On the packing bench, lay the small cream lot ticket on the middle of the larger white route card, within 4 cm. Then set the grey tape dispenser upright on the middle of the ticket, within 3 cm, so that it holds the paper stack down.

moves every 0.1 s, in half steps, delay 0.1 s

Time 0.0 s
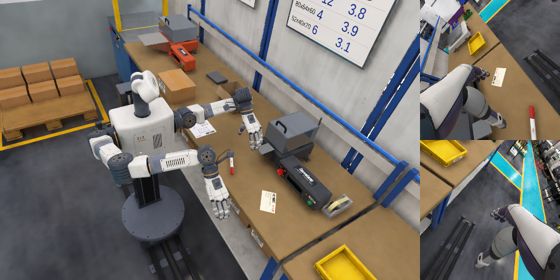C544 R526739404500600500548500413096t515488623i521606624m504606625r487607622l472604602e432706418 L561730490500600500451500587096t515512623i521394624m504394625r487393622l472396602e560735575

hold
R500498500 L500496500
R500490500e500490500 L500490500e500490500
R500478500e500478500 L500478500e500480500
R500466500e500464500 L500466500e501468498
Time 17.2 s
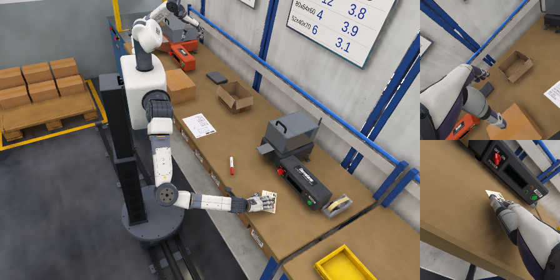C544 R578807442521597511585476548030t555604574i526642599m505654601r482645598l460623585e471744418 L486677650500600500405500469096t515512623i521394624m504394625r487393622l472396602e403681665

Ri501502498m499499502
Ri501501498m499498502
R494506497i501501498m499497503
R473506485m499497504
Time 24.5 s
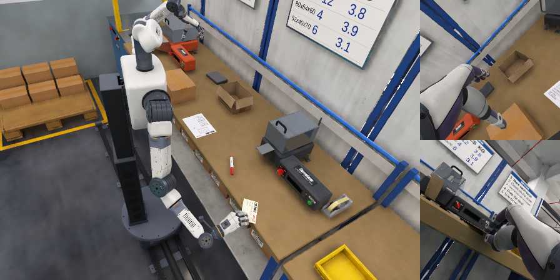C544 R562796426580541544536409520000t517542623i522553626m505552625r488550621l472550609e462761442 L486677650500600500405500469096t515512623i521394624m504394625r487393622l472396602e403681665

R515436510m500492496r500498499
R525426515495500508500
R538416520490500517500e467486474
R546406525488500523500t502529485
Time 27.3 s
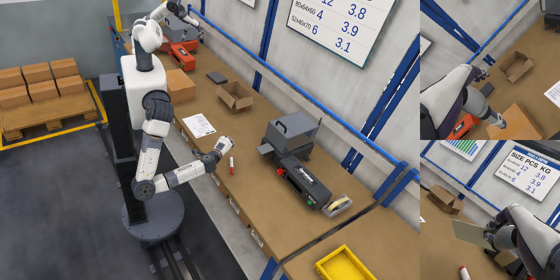C544 R538761520537566566532425558000t517543622i521553626m505551625r488549621l472550609e446755433 L486677650500600500405500469096t515512623i521394624m504394625r487393622l472396602e403681665

R457512606498480500500
R455512606498480500500t500527486i497476487
R455510606498480502500
R455510606498480502500
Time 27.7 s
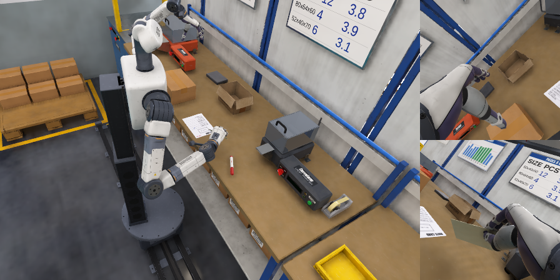C544 R530764539529567569524425562000t517543622i522553626m505551625r488549621l472550609e451759438 L486677650500600500405500469096t515512623i521394624m504394625r487393622l472396602e403681665

R457510606498480502500e523528569
R454510608498480502500
R454510608498480502500
R454508608496480500500e535518568
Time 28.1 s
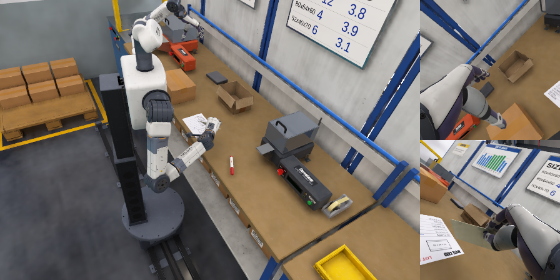C544 R521766561518568571516427566000t517543623i522553626m505551624r488549621l472550609e456765452 L486677650500600500405500469096t515512623i521394624m504394625r487393622l472396602e403681665

R456508608498480500500e561512553
R457508604498480502500e582504541
R457510604498480502500e594496544
R461508598498482502500e579494553
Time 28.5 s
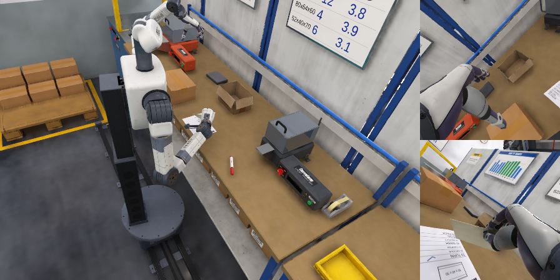C544 R511768583508570571507428569000t517543623i522553626m505551624r488549621l472550609e467767463 L486677650500600500405500469096t515512623i521394624m504394625r487393622l472396602e403681665

R475506564498488500500
R489502527t499527486i497476487
hold
hold
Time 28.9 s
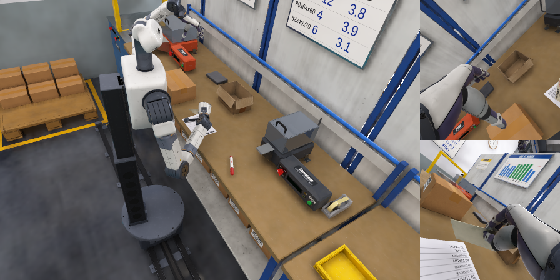C544 R506769597501571571500429571000t517543623i522553626m505551624r488549621l472550609e478767471 L486677650500600500405500469096t515512623i521394624m504394625r487393622l472396602e403681665

hold
hold
hold
R502500500
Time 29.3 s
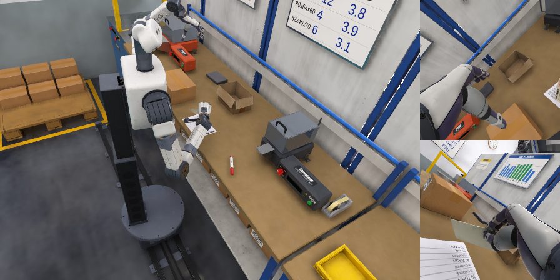C544 R506769596501571571501429571000t517543623i521553626m505551624r488549621l472550609e478767471 L486677650500600500405500469096t515512623i521394624m504394625r487393622l472396602e403681665

hold
hold
hold
hold
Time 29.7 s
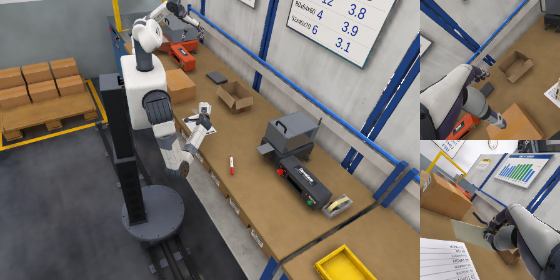C544 R506769596501571571501429571000t517543623i521553626m505551624r488549621l472550609e478767471 L486677650500600500405500469096t515512623i521394624m504394625r487393622l472396602e403681665

R500520496t498523488i498478489m499493496r500497499e518494486
R501538490t496516493i498482491m499495497r500498499
R501542476t496510496i499485493m500497498r500499499
R500530466t497507498i499487495m501498499
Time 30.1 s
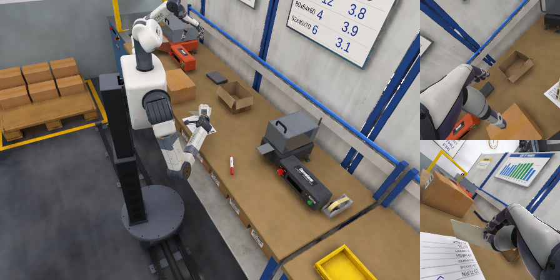C544 R506774595501571571501429571000t516542623i522552625m504551624r488549621l472550609e480766468 L486677650500600500405500469096t515512623i521394624m504394625r487393622l472396602e403681665

R500528460t497506498i498490496m500499499
R500532462t498506498i497492497r501498499
R500540466t498506498i498494497m500500499r500499500
R499542472t499504499i499496498m501500500
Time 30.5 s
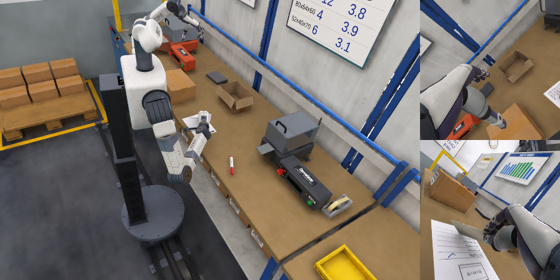C544 R506780587501571571501429571000t515539624i521551625m504551624r488550621l472550609e482764460 L486677650500600500405500469096t515512623i521394624m504394625r487393622l472396602e403681665

R500542480t500502499i500498499m500500501r499500500
R501540486t501499500i501501500m500501500r500502500l500502500
R501538490t500497500i501503500m500503500r500504500l500504500
R499538492t500495500i501508500m500507500r500508500l500509500
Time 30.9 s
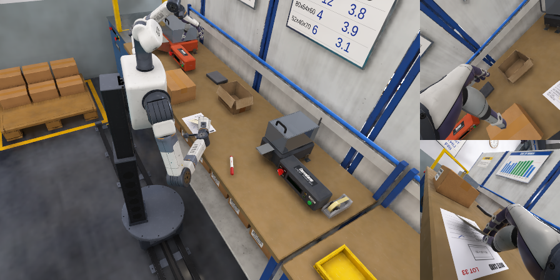C544 R506789583501571571501429571002t515536624i522553625m504553624r487552621l472551609e480764456 L486677650500600500405500469096t515512623i521394624m504394625r487393622l472396602e403681665

R498524496t500495500i500508500m500507501r500508500l500511500
Ri499506500r500507500l500508500
Rt500499500i499502500l500505500
Rt500501500m500501500
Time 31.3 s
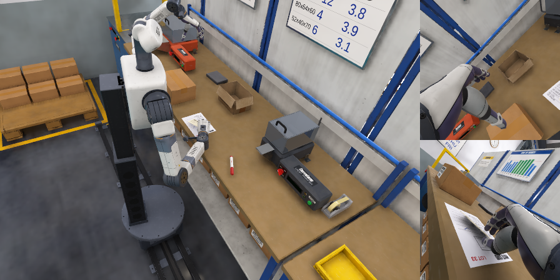C544 R506792583501571571501429571014t515532624i521561625m504560625r487560621l472562609e477765457 L486677650500600500405500469096t515512623i521394624m504394625r487393622l472396602e403681665

hold
R501498476t499500500m500502500r500501500l500501500
R501492436t500499500i500501500
R502480420496500502500t500492500i500508500m500508500r500508500l500508500e517470417
R500460446488500501500e560460428
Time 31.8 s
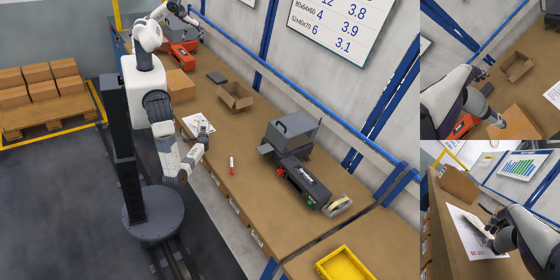C544 R506792577501571571501429571014t515532624i521561625m504562625r487562621l472564609e476763452 L486677650500600500405500469096t515512623i521394624m504394625r487393622l472396602e403681665

R501446474484498500500e559466456
R504440482482498500500t500495500i500504500m500505500r500504500l500504500e516486480
R514444461480500502500t500495500i500505500m500506500r500505500l500505500
R521448434480502502500t500495500i500505500r500505500l500505500
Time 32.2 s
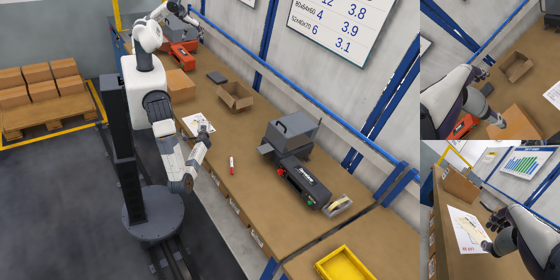C544 R506782568501577564500436577030t515524624i521569625m504569625r487570621l472572609e484758441 L486677650500600500405500469096t515512623i521394624m504394625r487393622l472396602e403681665

R530454411480502500500t500493500i500507500m500507500r500507500l500507500
R533462401482500500500m500505500
R537466399482500500500t500491500i500508500m500508500r500508500l500508500
R537466399482500500500t500495500i500504500m500504500r500505500l500504500
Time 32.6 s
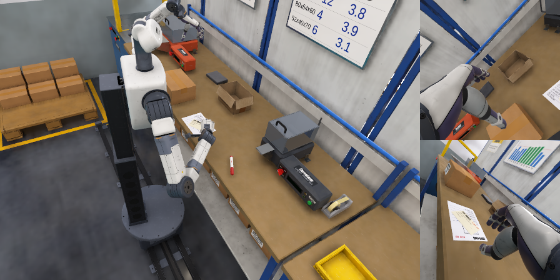C544 R511773552501585552501448585046t515517624i521577625m504578625r487578621l472580609e486750429 L486677650500600500405500469096t515512623i521394624m504394625r487393622l472396602e403681665

R534466403480500500500t500491500i500509500m500508500r500509500l500508500e520418426
R534468403482500502500t500496500i500504500m500504500r500504500l500504500
R535468399482500502500t500491500i500509500m500509500r500509500l501506499
R537468397482500500500t500495500i500504500m500505500r500504500
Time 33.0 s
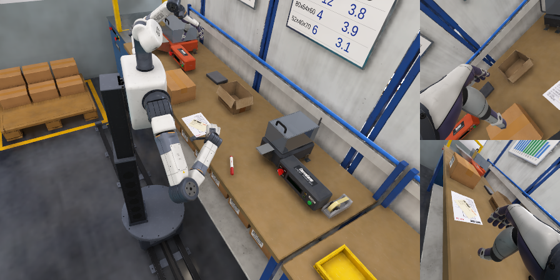C544 R519766529501592539502461592064t515508625i521586625m504586625r487587621l472589609e491727410 L486677650500600500405500469096t515512623i521394624m504394625r487393622l472396602e403681665

R535468401482500500500t501490500i500510500m500510500r500509500l500508497
R535470401480500500500t501495500i500505500m500505500r500505500l500505498
R534470403480500500500t500491500i500509500m500509500r500509500l499508496
R535470401482500502500l500505498
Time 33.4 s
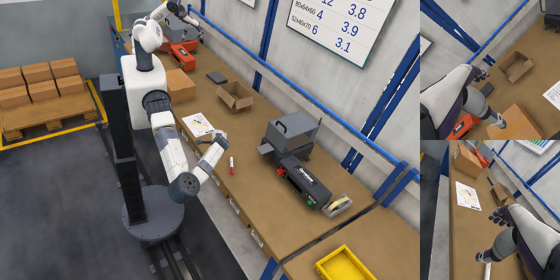C544 R525760510501596529502471596082t515498625i521595625m504595625r487596622l472596607e491710401 L486677650500600500405500469096t515512623i521394624m504394625r487393622l472396602e403681665

R535468399482500502500t500491498i500506499m500509500r500509500l500507496
R532470407482500500500i500505499
R522480440m500504500
R509490475
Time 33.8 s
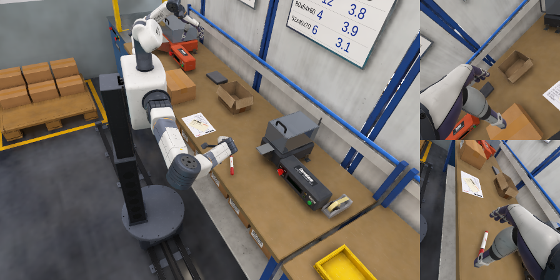C544 R532754490501599516502484599096t515489623i521604625m504605625r487606622l472603603e491678397 L486677650500600500405500469096t515512623i521394624m504394625r487393622l472396602e403681665

hold
hold
hold
hold
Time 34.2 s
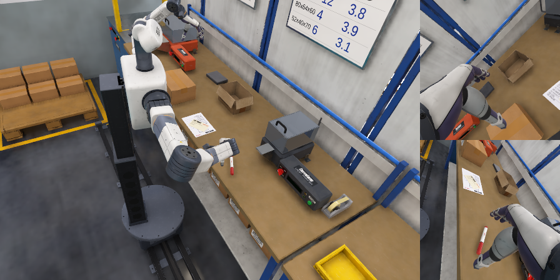C544 R533753487501599514502485599096t515488623i522606624m504606626r487606622l472604602e491673398 L486677650500600500405500469096t515512623i521394624m504394625r487393622l472396602e403681665

hold
R498500502
hold
hold
hold
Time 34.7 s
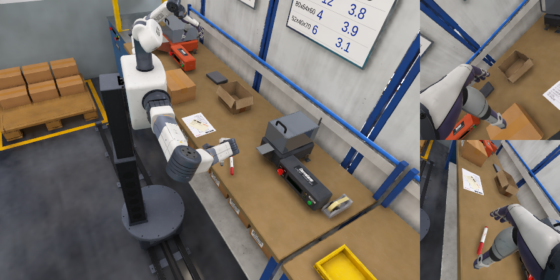C544 R533753487501599514502486599096t515488623i522606624m504606626r487606622l472604602e491673398 L486677650500600500405500469096t515512623i521394624m504394625r487393622l472396602e403681665

B500499502
B501495508
B503488517
B504481526
B504475535
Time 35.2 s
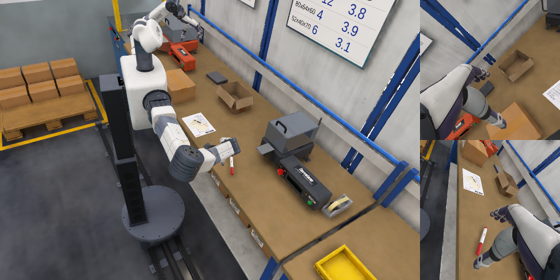C544 R534752488501599514499486599096t515488623i522606624m504606626r487606622l472604602e495673397 L483677650501600500406500467096t515512623i521394624m504394625r487393622l472396602e401681663

B505469544
B505463551
B504457558
B502451565
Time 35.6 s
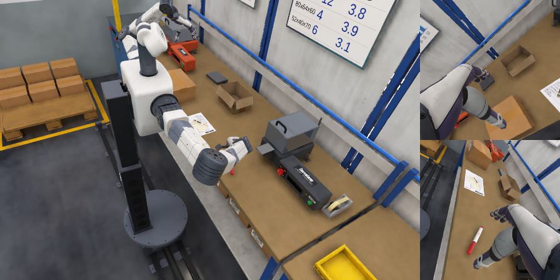C544 R545753490499599514487486598096t515488623i522606624m504606626r487606622l472604602e516673395 L474677644501600500410500456096t515512623i521394624m504394625r487393622l472396602e390681647

B500445571
R499502496500500500500 B498441575
B495438578
B490435583
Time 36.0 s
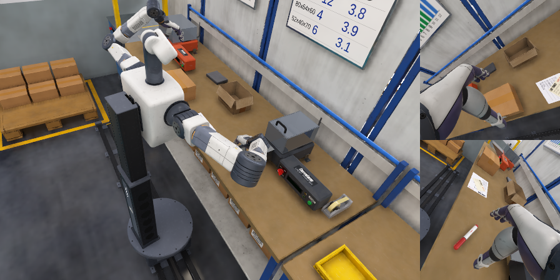C544 R557753493496599513468486594096t515488623i522606624m504606626r487606622l472604602e549673395 L457677630501600500421501439096t515512623i521394624m504394625r487393622l472396602e375681616

B486435583
B482435584
R500498500 B478437583
B475439583
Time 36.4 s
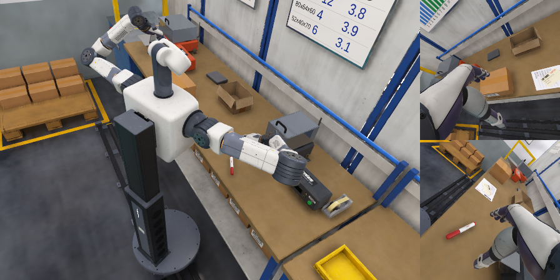C544 R569753496492599511443486581096t515488623i522606624m504606626r487606622l472604602e591673400 L435677601501600500441500419096t515512623i521394624m504394625r487393622l472396602e357681558

B472443580
B470448577
B470453572
R498500501 B470459567
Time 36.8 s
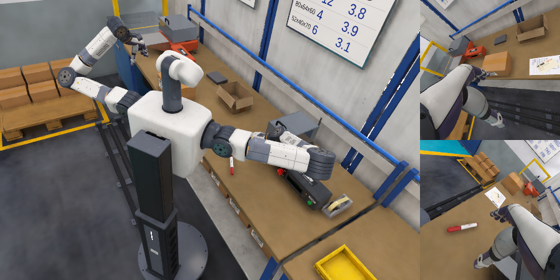C544 R572753497490599510428486568096t515488623i522606624m504606626r487606622l472604602e609673406 L419677572501600500459501409096t515512623i521394624m504394625r487393622l472396602e352681521

B471465561
B473470555
B477477546
B480481538
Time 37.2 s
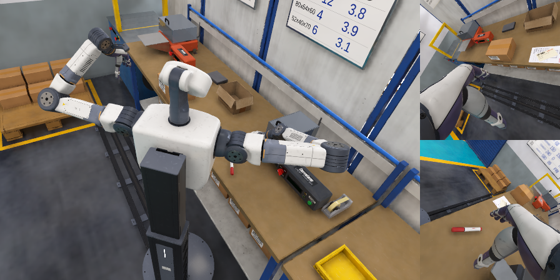C544 R570753497488599508416486552096t515488623i522606624m504606626r487606622l472604602e625673417 L405676540500600501478501402096t515512623i521394624m504394625r487393622l472396602e349681473

B485486530
B489491521
B494496511
hold
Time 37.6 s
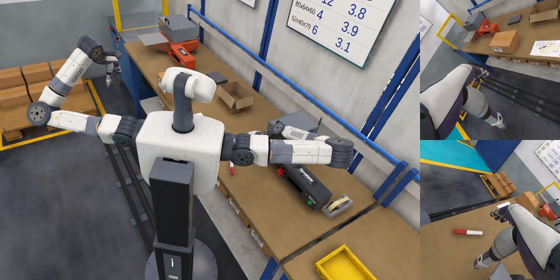C544 R568753497488599507412486546096t515488623i522606624m504606626r487606622l472604602e629673420 L400676527500600501485501401096t515512623i521394624m504394625r487393622l472396602e350681460

hold
hold
hold
hold
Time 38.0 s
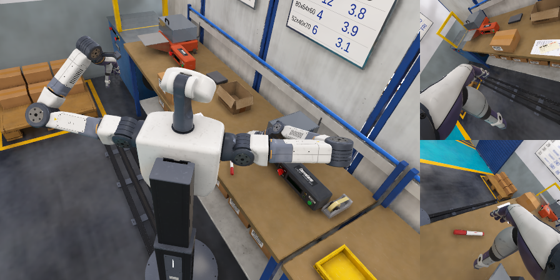C544 R567753497488599507412486545096t515488623i522606624m504606626r487606622l472604602e629673420 L400677527500600500486500401096t515512623i521394624m504394625r487393622l472396602e350681459

hold
hold
hold
hold
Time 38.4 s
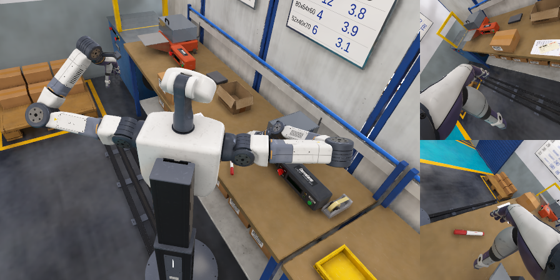C544 R567753497488599507412486545096t515488623i522606624m504606626r487606622l472604602e629673420 L400677526500600500486500401096t515512623i521394624m504394625r487393622l472396602e350681459

R534502477499506498500
R570502451501514496500
R593500441502520493500
R593500439500520494500e475454424
